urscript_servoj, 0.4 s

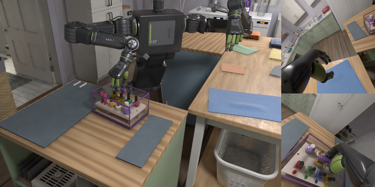R joints 103 64 -109 134 57 -103 121, 391 -311 152, 0 -3 -100, 60 -80 2, 10, tips 14 33 124, 24 58 125, 4 58 125, -10 43 56, -22 42 51. L joints 78 68 -41 124 89 -91 29, 400 249 324, 1 0 -100, -91 42 -1, 32, tips 15 -23 124, 24 -70 125, 7 -70 125, -10 -41 66, -21 -39 60. Torso joints 467. Base. Camera 1366 -479 698, -83 23 -50, 26 96 1
servoj([1.7930, 1.1098, -1.9000, 2.3440, 0.9958, -1.7922, 2.1174]) # right
rq_move(229) # right
set_thumb([0.014, 0.033, 0.124]) # right
set_index([0.024, 0.058, 0.125]) # right
set_middle([0.004, 0.058, 0.125]) # right
set_ring([-0.010, 0.043, 0.056]) # right
set_little([-0.022, 0.042, 0.051]) # right
servoj([1.3637, 1.1826, -0.7153, 2.1694, 1.5511, -1.5957, 0.5055]) # left
rq_move(170) # left
set_thumb([0.015, -0.023, 0.124]) # left
set_index([0.024, -0.070, 0.125]) # left
set_middle([0.007, -0.070, 0.125]) # left
set_ring([-0.010, -0.041, 0.066]) # left
set_little([-0.021, -0.039, 0.060]) # left
set_torso([0.467])
set_base([0.000, 0.000, 0.0000])

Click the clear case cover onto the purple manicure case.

servoj([1.8003, 1.1081, -1.8917, 2.3426, 1.0065, -1.8000, 2.1139]) # right
rq_move(255) # right
set_thumb([0.019, 0.065, 0.109]) # right
set_index([0.021, 0.040, 0.117]) # right
set_middle([0.005, 0.044, 0.118]) # right
set_little([-0.021, 0.041, 0.052]) # right
servoj([1.3620, 1.1840, -0.7153, 2.1690, 1.5509, -1.5939, 0.5039]) # left
set_base([0.000, 0.000, -0.0002])
